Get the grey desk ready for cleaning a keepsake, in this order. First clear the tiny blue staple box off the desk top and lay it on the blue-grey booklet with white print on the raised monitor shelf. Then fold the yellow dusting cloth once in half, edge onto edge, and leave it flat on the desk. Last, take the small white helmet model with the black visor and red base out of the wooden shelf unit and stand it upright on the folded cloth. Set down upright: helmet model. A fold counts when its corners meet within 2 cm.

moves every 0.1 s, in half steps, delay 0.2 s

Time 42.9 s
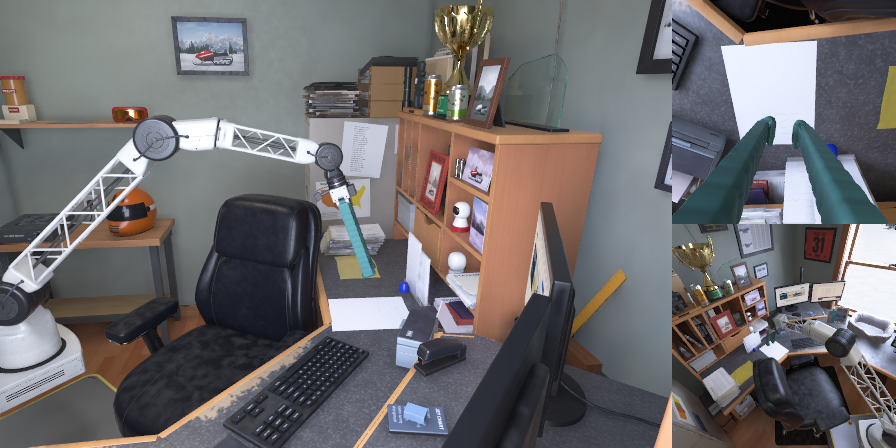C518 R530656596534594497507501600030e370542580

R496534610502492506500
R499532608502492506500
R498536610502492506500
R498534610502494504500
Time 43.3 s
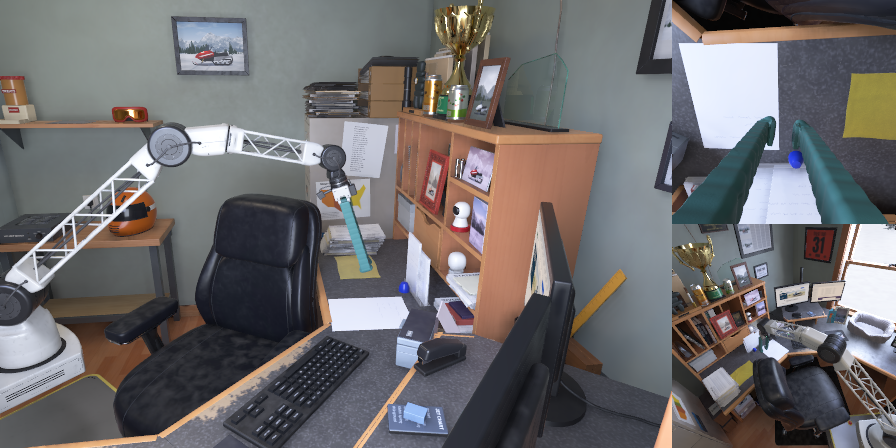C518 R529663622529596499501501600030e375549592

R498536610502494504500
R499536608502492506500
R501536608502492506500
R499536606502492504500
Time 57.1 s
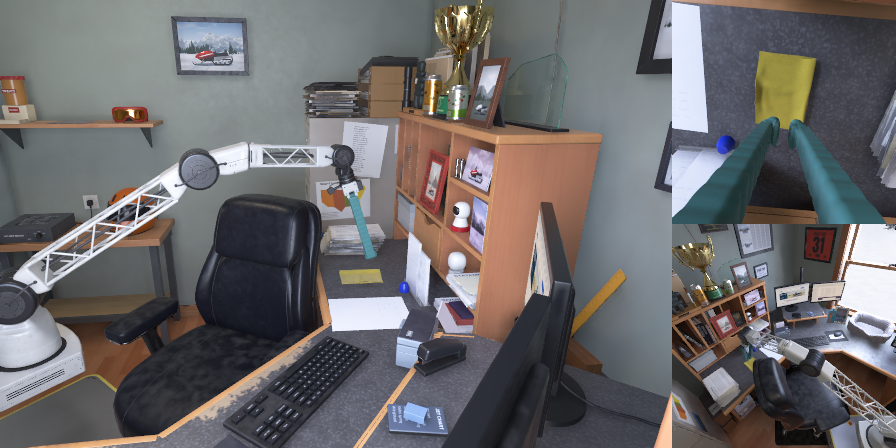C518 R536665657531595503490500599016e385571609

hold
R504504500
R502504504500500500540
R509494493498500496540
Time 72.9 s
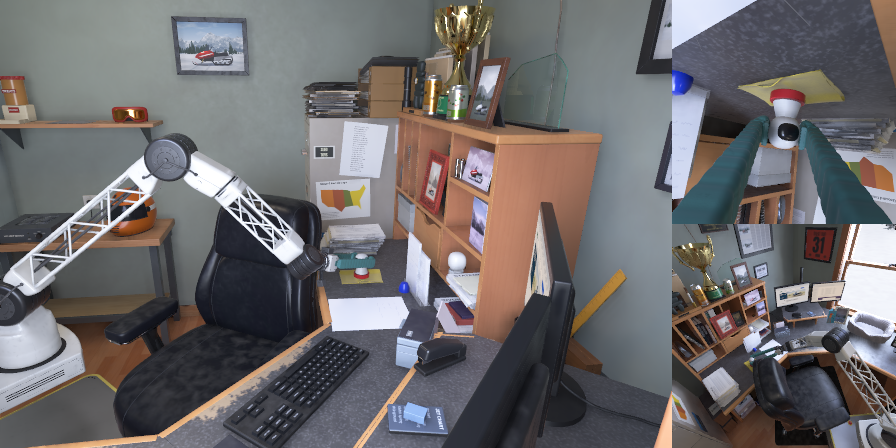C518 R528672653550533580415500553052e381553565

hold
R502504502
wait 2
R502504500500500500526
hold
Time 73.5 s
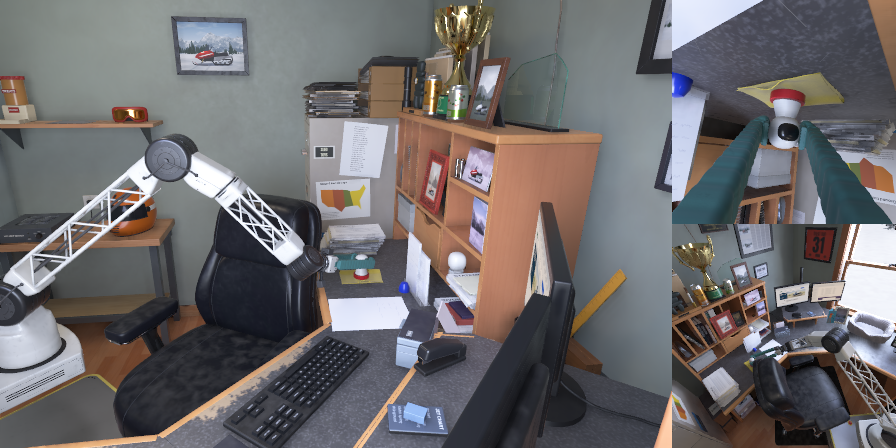C518 R528673653550533580415500553052e382553566

hold
hold
hold
hold
hold
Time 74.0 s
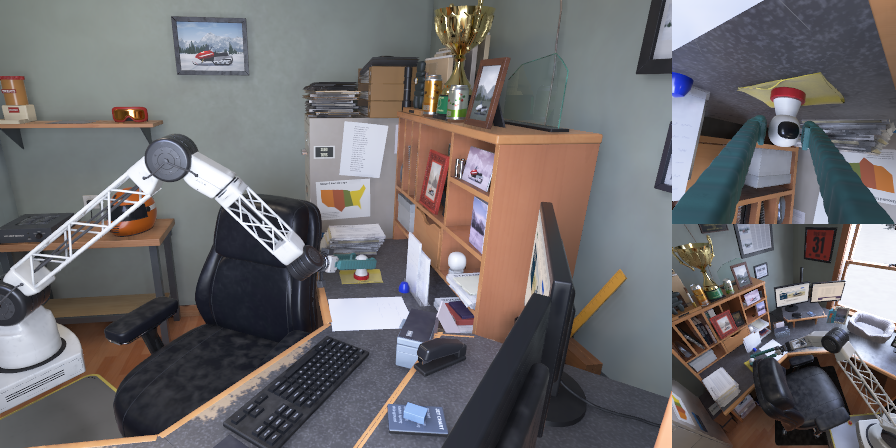C518 R528673653550533580415500553073e382553565

hold
R498504498
R489500483
R480496467
R473492454
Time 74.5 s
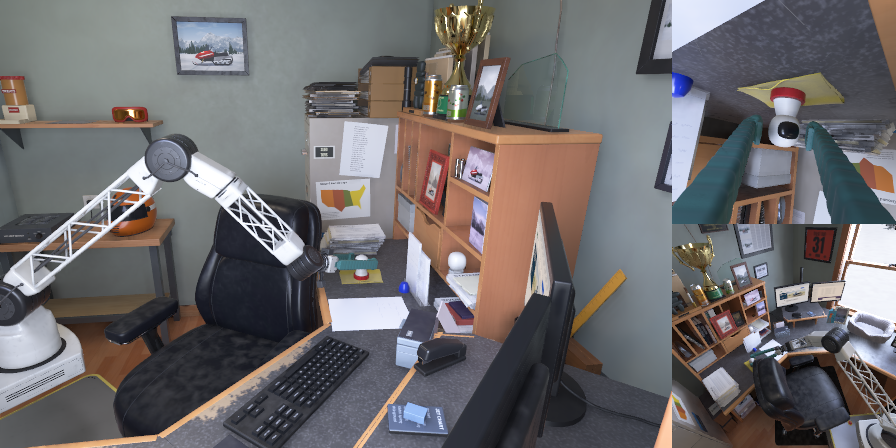C518 R528673653550533580415500553078e381552565

R469490452
R471478452496498502500
R475464458492498505500
R478440468485498511500
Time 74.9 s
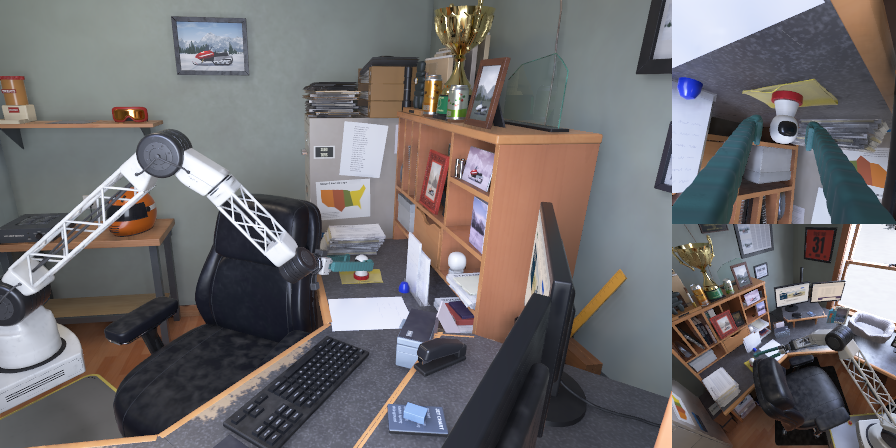C518 R521669642551533580416500554078e376547559

R482424475479500515500
R488420477477500512500
R491430481479500513500
R495450486485500511500
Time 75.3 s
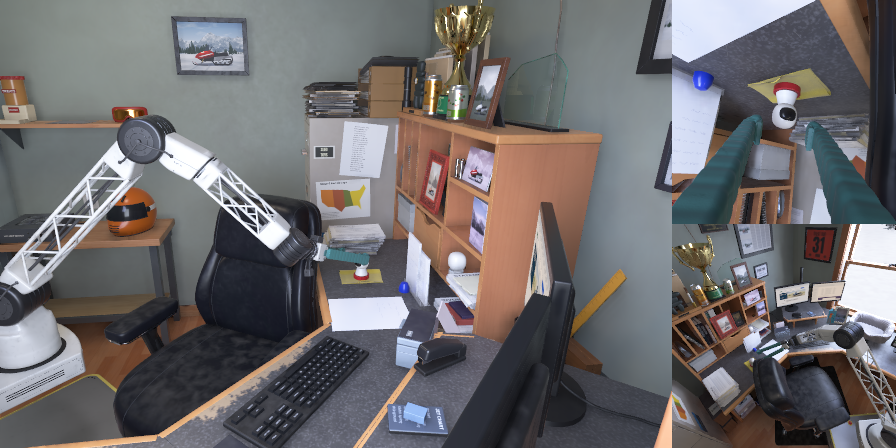C518 R517656636548544576415500553078e363533558

R495464492490500505500
R498486496
R500498500498500502500
hold
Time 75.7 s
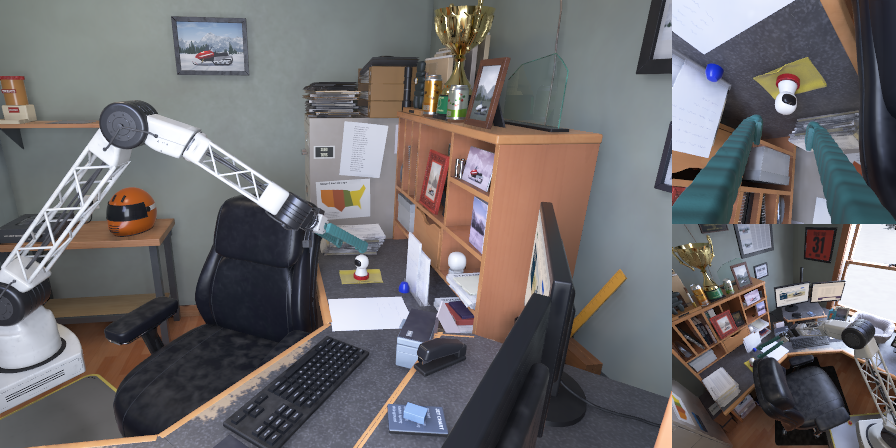C518 R515645633545554571415500553078e357528559

hold
hold
hold
hold
R502504504
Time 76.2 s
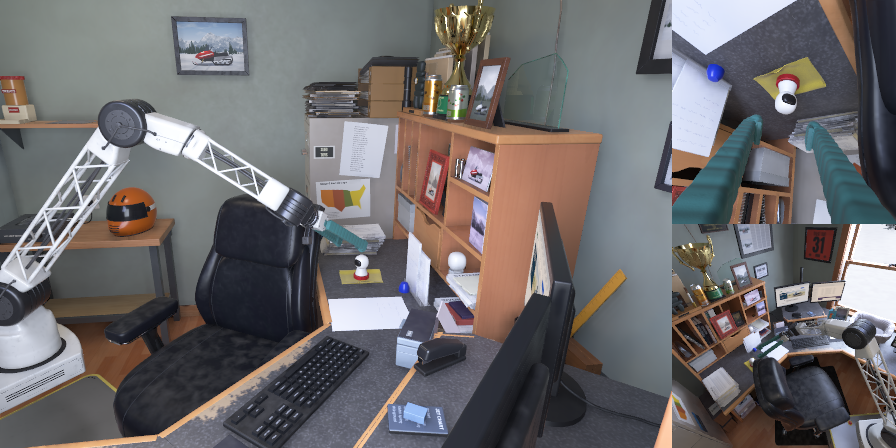C518 R515645633544555571415500553078e357528559

hold
hold
hold
hold
hold
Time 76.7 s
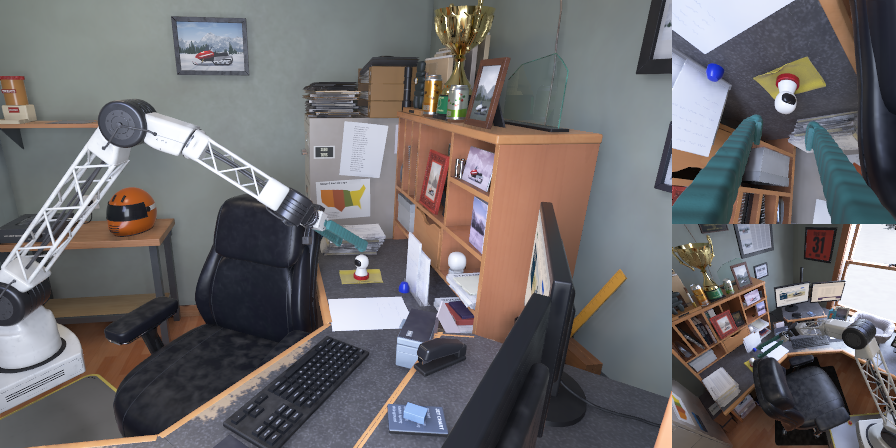C518 R515645633544555571415500553078e357528559

hold
hold
hold
hold
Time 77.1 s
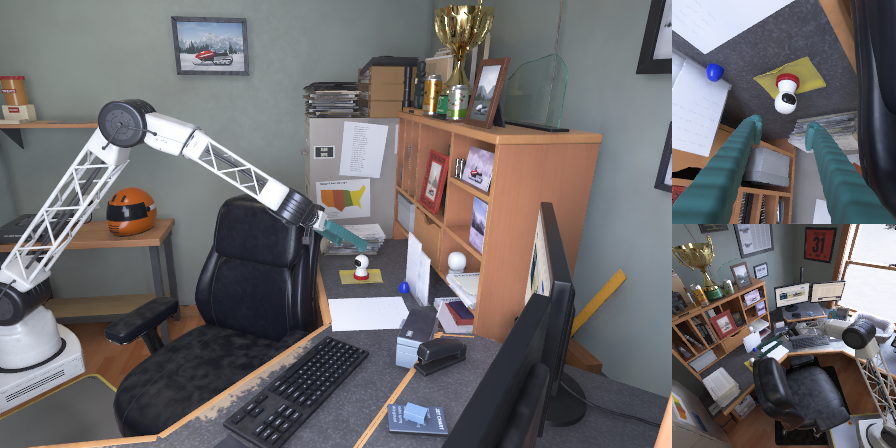C518 R515645633544555571415500553078e357528559

hold
hold
hold
hold
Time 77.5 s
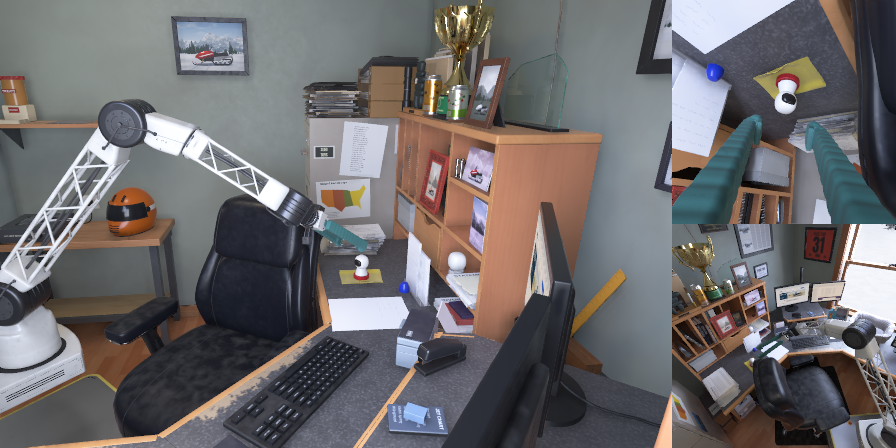C518 R515645633544555571415500553078e357528559

done
